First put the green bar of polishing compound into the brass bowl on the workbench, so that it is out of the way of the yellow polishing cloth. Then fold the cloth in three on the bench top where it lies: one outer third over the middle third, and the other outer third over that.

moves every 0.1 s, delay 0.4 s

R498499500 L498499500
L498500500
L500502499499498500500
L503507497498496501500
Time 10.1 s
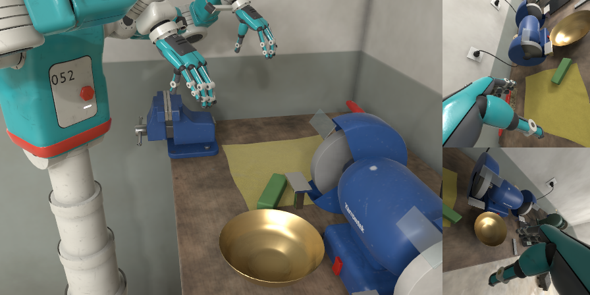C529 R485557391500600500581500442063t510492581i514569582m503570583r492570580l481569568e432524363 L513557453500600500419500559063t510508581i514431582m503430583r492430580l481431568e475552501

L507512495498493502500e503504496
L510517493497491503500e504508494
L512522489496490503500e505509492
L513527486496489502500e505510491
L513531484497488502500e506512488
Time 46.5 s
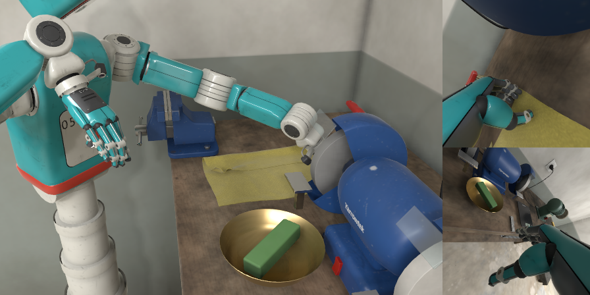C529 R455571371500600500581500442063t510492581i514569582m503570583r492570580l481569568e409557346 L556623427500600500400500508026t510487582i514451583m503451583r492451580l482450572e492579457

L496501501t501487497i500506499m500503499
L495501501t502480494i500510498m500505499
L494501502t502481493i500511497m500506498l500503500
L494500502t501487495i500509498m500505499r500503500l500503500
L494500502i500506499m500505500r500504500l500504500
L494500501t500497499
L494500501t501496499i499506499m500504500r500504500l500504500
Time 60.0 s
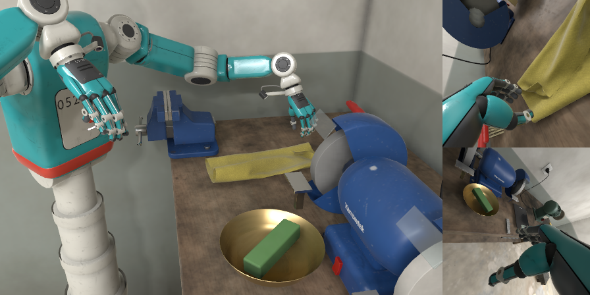C529 R456561372500600500581500442063t510492581i514569582m503570583r492570580l481569568e408547346 L545609465509598515455491589026t510487582i514451583m503451582r491451580l482450572e483574485

R503507512509499501500e506503501
R506514524518499504500e509502502
R508520538529500507500e513503504
R508523551539504511500e518508506
R506522562548510518500e521512507
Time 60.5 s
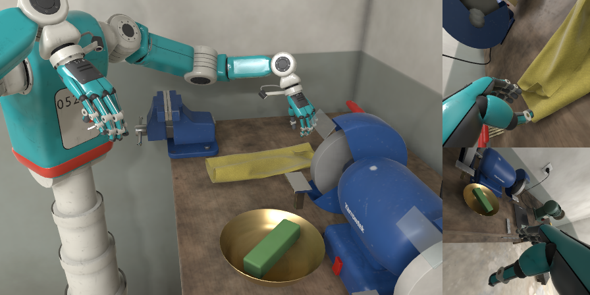C529 R456561373500600503581502442063t510492581i514569582m503570583r492570580l481569568e409548346 L545609465509598515455491589026t510487582i514451583m503451582r491451580l482450572e483574485

R503517570554517527500e524513510
R503511574558525537500e525514512
R506504573558533549500e526515515
R512500566555540560500e526517518
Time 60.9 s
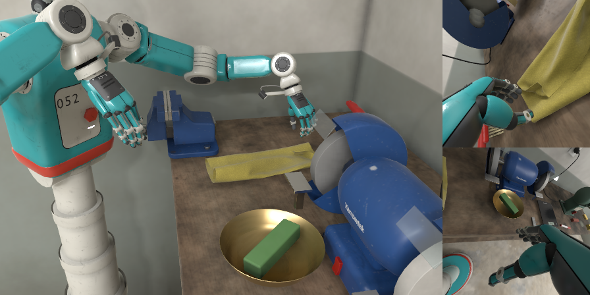C529 R460570391488588546577538448063t510492581i514569582m503570583r492570580l481569568e416551348 L545609465509598515455491589026t510487582i514451583m503451582r491451580l482450572e483574485

R521501556549545570500e524517519
R531509545542548577500e523520522
R537522535534548580500e522519524
R537536525528547580500e519518524
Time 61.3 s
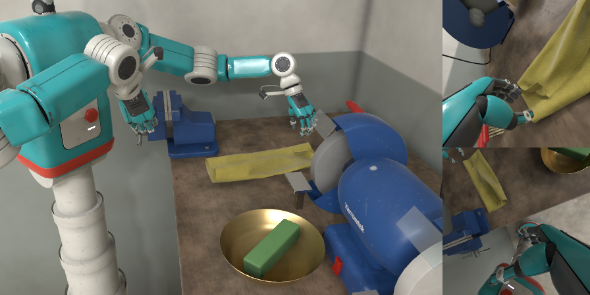C529 R462572422488516598519597487063t510492581i514570582m503570583r492570580l481569568e427556354 L545609465509598515455491589026t510487582i514451583m503451582r491451580l482450572e483574485

R532548516523545576500e516516524
R525554509518543568500
R516555504512540559500
R508551500508535549500
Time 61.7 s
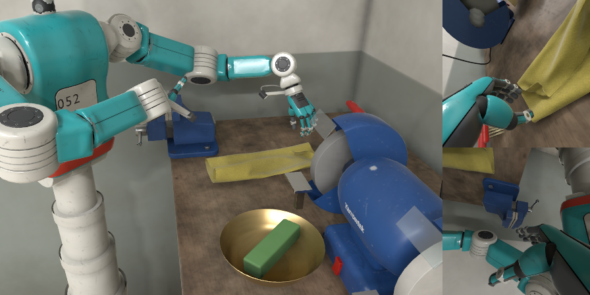C529 R478577440560488579438555555063t510492581i514570582m503570583r492570580l481569568e435564363 L545609465509598515455491589026t510487582i514451583m503451582r491451580l482450572e483574485

R503542497505529538500
R500531496503522526500
R498518497502514515500
R497508498501506507500
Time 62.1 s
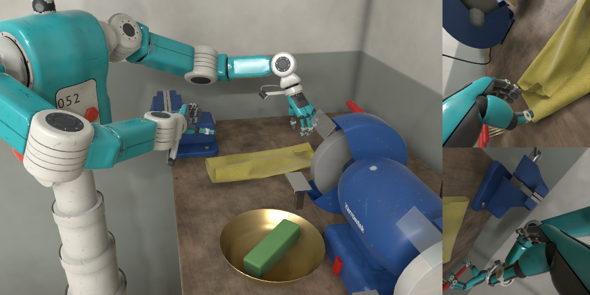C529 R488600442581546536467486593063t510492581i514570582m503570583r492570580l481569568e440569372 L545609465509598515455491589026t510487582i514451583m503451582r491451580l482450572e483574485

R498501499500502502500
hold
hold
hold
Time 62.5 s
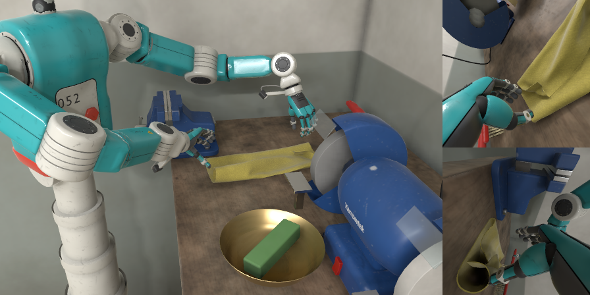C529 R489612441569570518500476597063t510492581i514570582m503570583r492570580l481569568e440571375 L545609465509598515455491589026t510487582i514451583m503451582r491451580l482450572e483574485

R500502499500499499500t500502500i500499500m500499500r500497500l500498501
R502504498t500508502i500496501m500498500r500494500l500496502
R503505497t500505501i500495501m500495500r500495500l500497502
R504505497t500506500i500494500m500495500r500495500
R504505497i500495500m500495500r500496500l500499501
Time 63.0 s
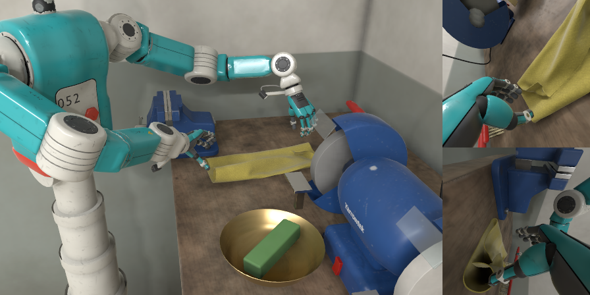C529 R489613440569571517501476597063t510493581i514569582m503570583r492570580l481568568e440571375 L545609465509598515455491589026t510487582i514451583m503451582r491451580l482450572e483574485

R504504497i500496500m500495500r500495500l500497501
R505504498t500503500i500496500m500495500r500496500l500496502
R505504498t500505500i500495500m500495500r500495500
R505504498t500505500m500495500r500496500l500495502
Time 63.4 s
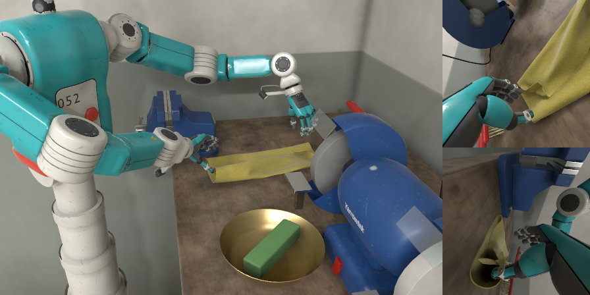C529 R491615439569571518500476597053t510500582i514562583m503564583r492563580l481565569e440573376 L545609465509598515455491589026t510487582i514451583m503451582r491451580l482450572e483574485

R505504498t500504500i500499500m500499500r500495500l501493501
R504503498t500510500i500496500m500497500r500495500l501493501
R502502498t500505500i500495500m500495500r500495500l500496500
R501501497501501499500t500504500r500496500l500496500
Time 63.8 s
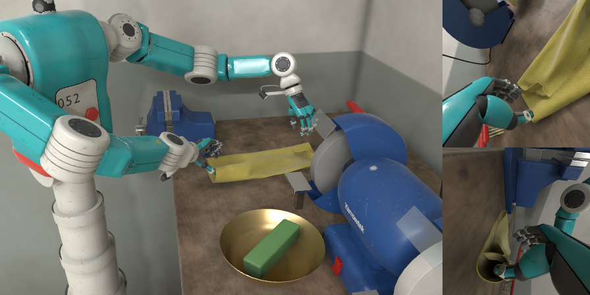C529 R494617439569571518500476597043t510504582i514557583m503558583r492557580l481561571e441574377 L545609465509598515455491589026t510487582i514451583m503451582r491451580l482450572e483574485

R500499497502502499500t500504500i500495500m500495500r500495500
R499498497502502499500i500495500m500495500r500496500l500496500
R498497497503502499500t500504500i500495500m500495500r500495500l500497500
R499497498503502499500t500504500i500495500m500495500r500496500l500497500
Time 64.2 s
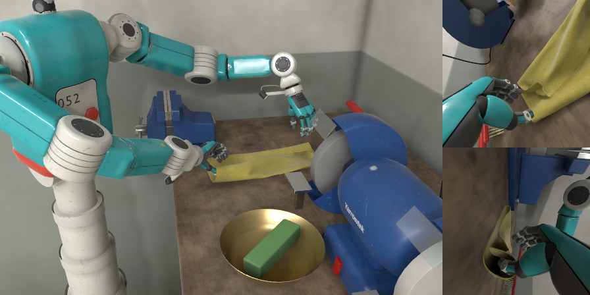C529 R496619438569570518500475597032t510511582i514553583m503554583r492552580l482554572e441575378 L545609465509598515455491589026t510487582i514451583m503451582r491451580l482450572e483574485

R498497498503502499500t500504500i500494500m500495500r500495500l500496500
R498497498502502498500t500504500i500495500m500495500r500496500l500496500
R498498497502502498500t500505500i500494500m500495500r500495500l500496500
R498499498503503499500i500495500m500495500r500496500l500495500
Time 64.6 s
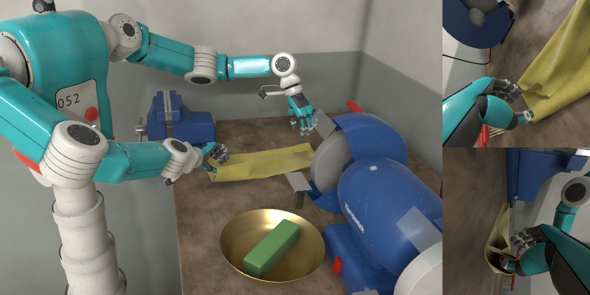C529 R496618437570569518503472596022t510515582i514547583m503548583r492546580l482549572e439577377 L545609465509598515455491589026t510487582i514451583m503451582r491451580l482450572e483574485

R498499498503503499500t500505500i500494500m500495500r500495500l500495500
R498498499503502499500t500505500i500494500m500495500r500495500l500495500
R498499499502502499500t500505500i500494500m500495500r500495500l500494500
R498499499t500505500i500494499m500495500r500495500l500494500
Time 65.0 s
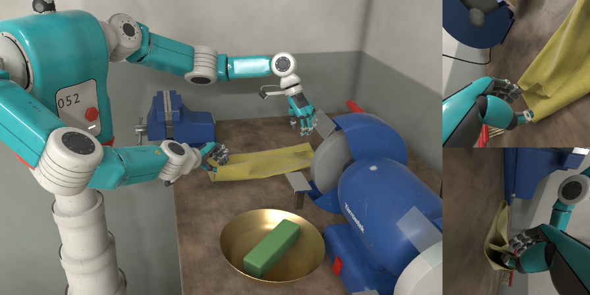C529 R496617436572567518506468595011t510520582i514540583m503542583r492541580l482544572e437579376 L545609465509598515455491589026t510487582i514451583m503451582r491451580l482450572e483574485

Rt500505500i500494498m500495500r500495500l500494500
Rt500506500i500494498m500495500r500495500l500494500
R498499500501500500500t500508499m500494500r500495500l501494500
Rm500494499
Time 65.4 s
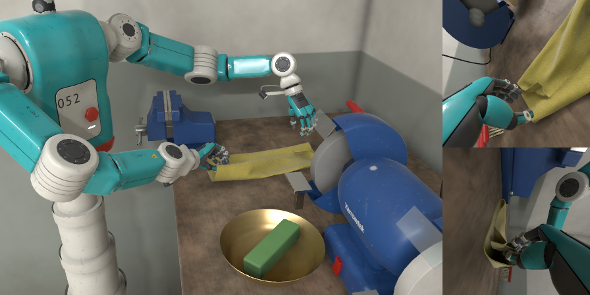C529 R496617435573565518508465593000t510525583i514534583m503536583r492535580l482537573e435581376 L545609465509598515455491589026t510487582i514451583m503451582r491451580l482450572e483574485

Rt501510497i499496498m500497498
Rt502518494i498493497m501496497
Rt503525490i498489495m501494496
Rt503526488i498488494m501493496
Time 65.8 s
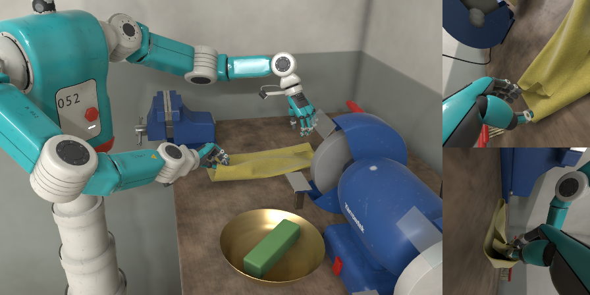C529 R496617435573565519508464593000t509525584i515533583m502532584r492530581l482531573e435582376 L545609465509598515455491589026t510487582i514451583m503451582r491451580l482450572e483574485

hold
hold
hold
R498496499501501499500i497488495
R497491499503502499500
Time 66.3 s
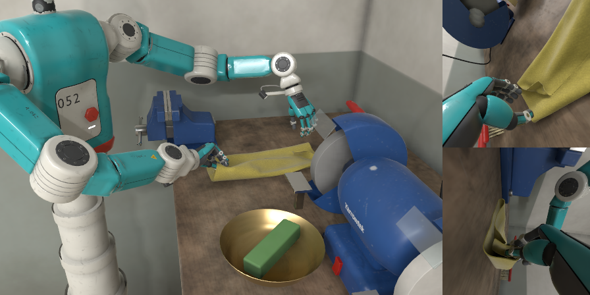C529 R496617435573565519508464593000t510528583i515533583m504533584r492529581l483530572e435582376 L545609465509598515455491589026t510487582i514451583m503451582r491451580l482450572e483574485

R497487501507505499500
R497486502510507499500
R496488503513508499500
R495491505514509500500
R495494508515510502500
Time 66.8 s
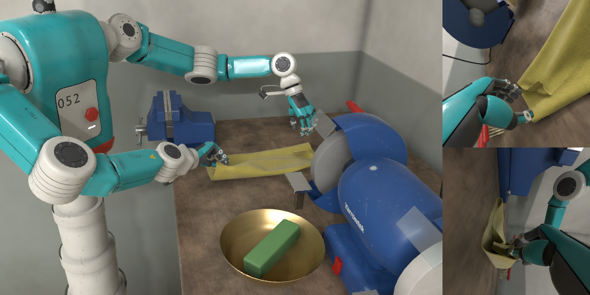C529 R496615435574564519510462592000t510528583i516533583m505533584r492529581l483530572e433583375 L545609465509598515455491589026t510487582i514451583m503451582r491451580l482450572e483574485

R495497510514510503500
R494501512514510504500
R493504513513510505500
R493506514511508506500
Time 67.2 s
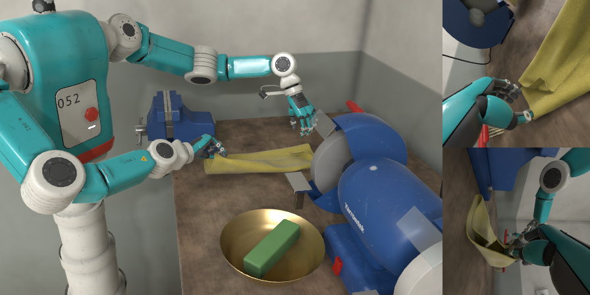C529 R495610437577560521520445581000t510528583i516533583m505533584r492529581l483530572e427592379 L545609465509598515455491589026t510487582i514451583m503451582r491451580l482450572e483574485

R494509513508506507500
R495512511506505507500
R495513509505504506500
R496511507504503505500e499502510
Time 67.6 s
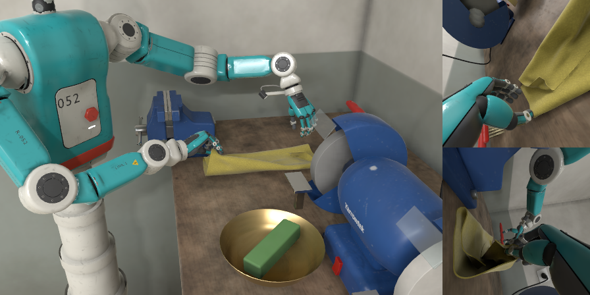C529 R493611442576561522535433565000t510528583i516533583m505533584r492529581l483530572e420600389 L545609465509598515455491589026t510487582i514451583m503451582r491451580l482450572e483574485

R497509504
R498504501501500502500
R498501500
R498499499500500500500
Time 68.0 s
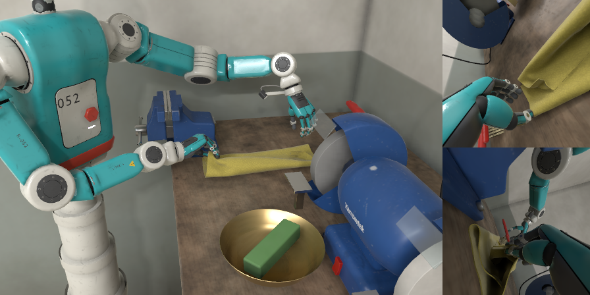C529 R492617447571566523546432557000t510528583i516533583m505533584r492529581l483530572e417602396 L545609465509598515455491589026t510487582i514451583m503451582r491451580l482450572e483574485

R498499500
hold
hold
hold
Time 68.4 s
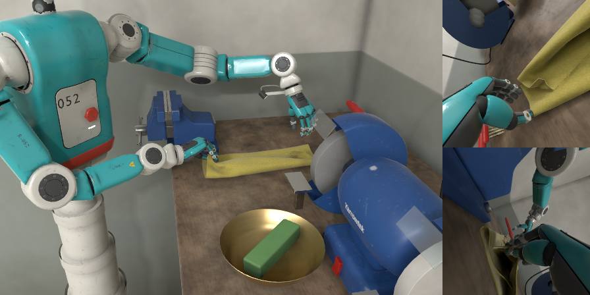C529 R491619447569568523548432556000t510528583i516533583m505533584r492529581l483530572e417602396 L545609465509598515455491589026t510487582i514451583m503451582r491451580l482450572e483574485

L497499498501498501500
L496500497501495504500
L494500496501491506500
L493500495502487508500
L493500493503483509500e504496496
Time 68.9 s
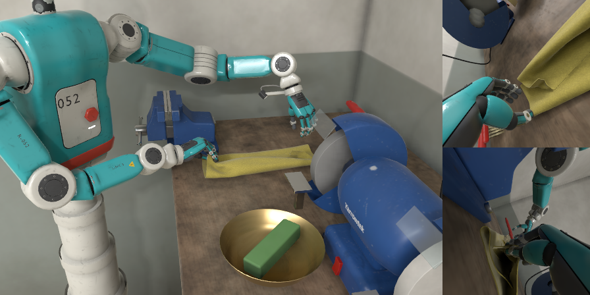C529 R491618448570568523548432556000t510528583i516533583m505533584r492529581l483530572e417602396 L545609465509598515454490588026t510487582i514451583m503451582r491451580l482450572e483574485

L493501492504478509500e505495496
L493501493504474509500e504496496
L493501493505471508500e505496495
L493501493506467507500e505495495
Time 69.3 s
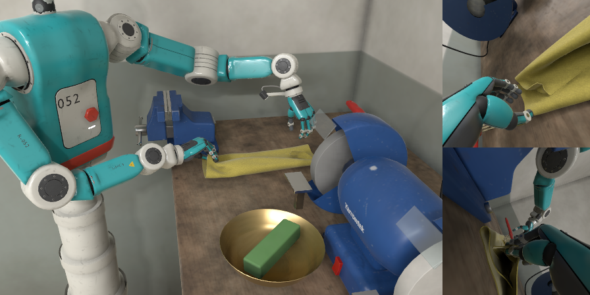C529 R491618448570568523548432556000t510528583i516533583m505533584r492529581l483530572e417602396 L543610463495598518441482579026t510487582i514451583m503451582r491451580l482450572e484574484

L494501493506464504500e504495495
L496500494505463500500e504495495
L497500496505463497500e504495495
L498500497505463494500e504496495
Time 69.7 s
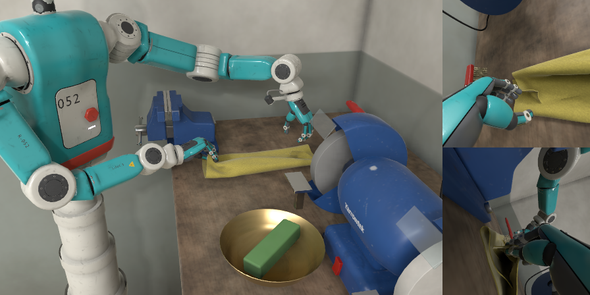C529 R491618448570568523548432556000t510528583i516533583m505533584r492529581l483530572e417602396 L540611460475595519418469547026t510487582i514451583m503451582r491451580l482450572e486572483

L499500498504464491500e504496495
L501499499503466488500
L501498501501469486500e504497496
L501498501501472486500e503495497
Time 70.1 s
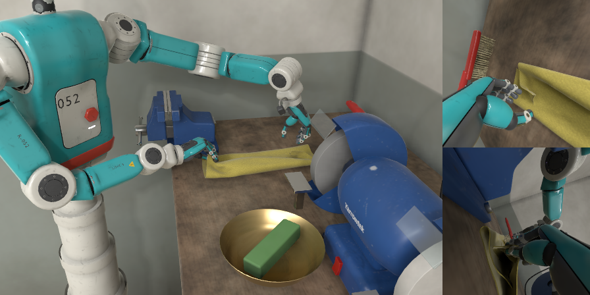C529 R491618448570568523548432556000t510528583i516533583m505533584r492529581l483530572e417602396 L539611458469594511405469496026t510487582i514451583m503451582r491451580l482450572e487570482

L501497502500476486500
L501497501499480488500e502498497
L500498501499485490500
L500498501500489492500
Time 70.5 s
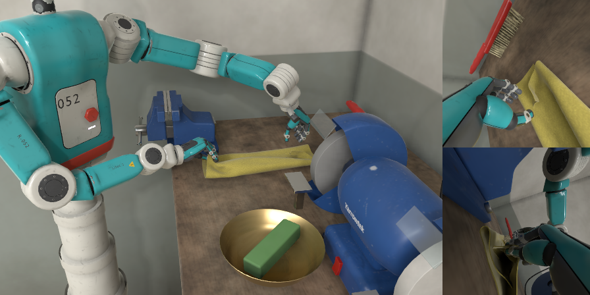C529 R491618448570568523548432556000t510528583i516533583m505533584r492529581l483530572e417602396 L541611458484599503412487454026t510487582i514451583m503451582r491451580l482450572e488568481

L499499501500494495500
hold
hold
L498501500t500505500i500495500m500495500r501495500l500495500
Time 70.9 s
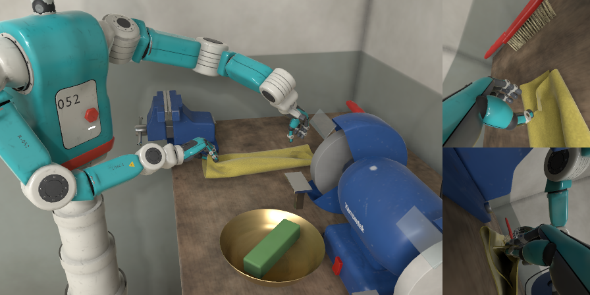C529 R491618448570568523548432556000t510528583i516533583m505533584r492529581l483530572e417602396 L542611458498600500424499435026t510487582i514451583m503451582r491451580l482450572e488567481

L498504500500500499500t500506500i500494500m500494500r501494500
L497509500e501501497
L497512500l500498500
L497513500
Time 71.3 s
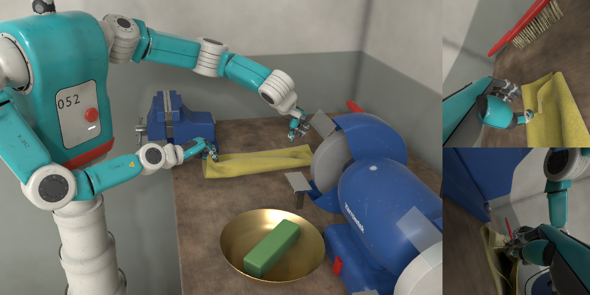C529 R491618448570568523548432556000t510528583i516533583m505533584r492529581l483530572e417602396 L542611458500600500426500433028t510488582i514450583m503450582r491450581l482449572e488568481

L497514500l500499500
L497512500
L498509500
L498504500
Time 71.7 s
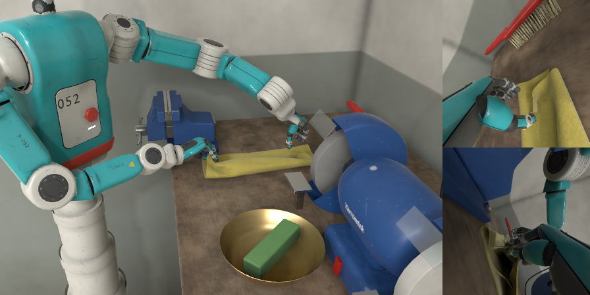C529 R491618448570568523548432556000t510528583i516533583m505533584r492529581l483530572e417602396 L542616458500600500426500433038t510493582i514445583m503445582r492445580l482444572e488569480

L498501500
hold
Lt500495500i500505500m500505500r500505500l500506500
hold
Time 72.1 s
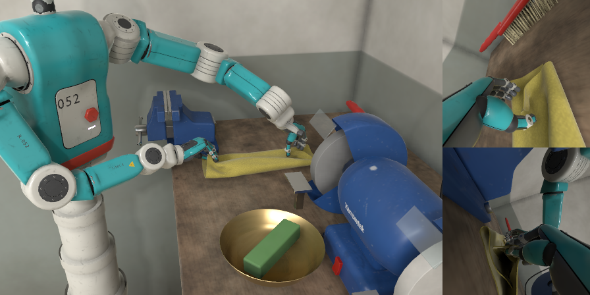C529 R491618448570568523548432556000t510528583i516533583m505533584r492529581l483530572e417602396 L542620458500600500426500433038t510493582i514445583m503445582r492445580l482444572e488570479

Lt500495500m500505500
Lt500496500i500505500m500505500r500505500l500505500
Lt500496500i500505500m500505500r500505500l500505500
Lt500496500i500506500m500505500r500505500l500505500
Lt500496500i500506500m500505500r500506500l500505500
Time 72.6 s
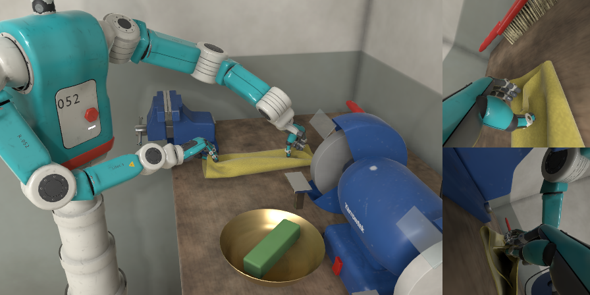C529 R491618448570568523548432556000t510528583i516533583m505533584r492529581l483530572e417602396 L542620458500600500426500433030t510489582i514449583m503449582r492449581l482449572e488571479

Lt500495500i500506500m500505500r499506500l500505500
Lt500495500i500506500m500505500r500506500l500505500
Lt500495500i500506500m500505500r500506500l500505500
Lt500495500i500506500m500505500r500506500l500505500
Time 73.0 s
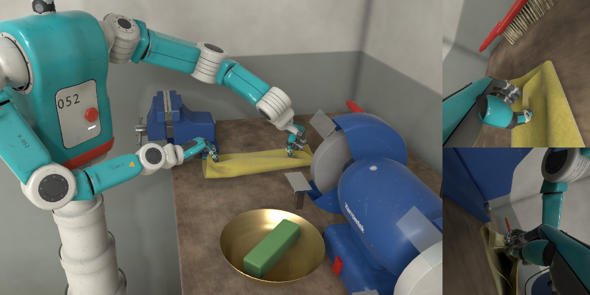C529 R491618448570568523548432556000t510528583i516533583m505533584r492529581l483530572e417602396 L542620458500600500426500433020t510485582i514455583m503455582r492454581l482454572e488571479

Lt500495500i500506500m500505500r500506500l500505500
Lt500495500i500506499m500505500r500506500l500505500
Lt500495500i500506498m500505500r500506499l500505500
Lt500494500i500506498m500505500r500506499l500505500
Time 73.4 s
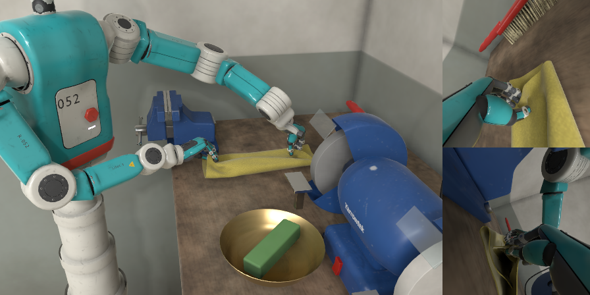C529 R491618448570568523548432556000t510528583i516533583m505533584r492529581l483530572e417602396 L542620458500600500426500433008t510480582i514462583m503461583r492462581l482460572e488571479

Lt500493499m500505500l501504500
Lt500491499m500505500r500502500l501503500
hold
Lt501487496i499506498m500503498
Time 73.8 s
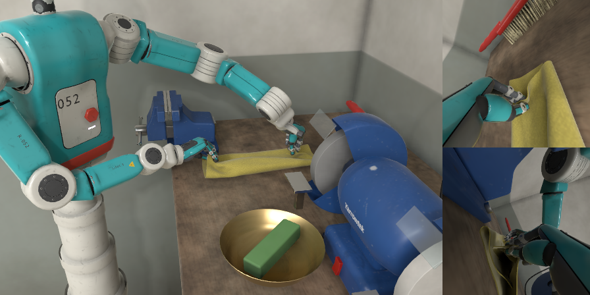C529 R491618448570568523548432556000t510528583i516533583m505533584r492529581l483530572e417602396 L542620458500600500426500433000t510476583i514467583m503467583r492469580l482466572e488571479

Lt503477491i498511495m501507496
Lt504471487i497514493m501509495
hold
hold
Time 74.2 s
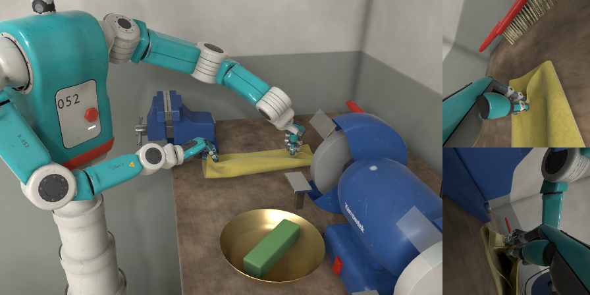C529 R491618448570568523548432556000t510528583i516533583m505533584r492529581l483530572e417602396 L542620458500600500426500433000t509475584i515468583m502469584r492472580l483470572e488571479

hold
R498496499502501500500 L500495502
R497493499503501500500 L501490503
R496493500504501500500 L502489505500501500500
R496494500504501500500 L503490505500502500500
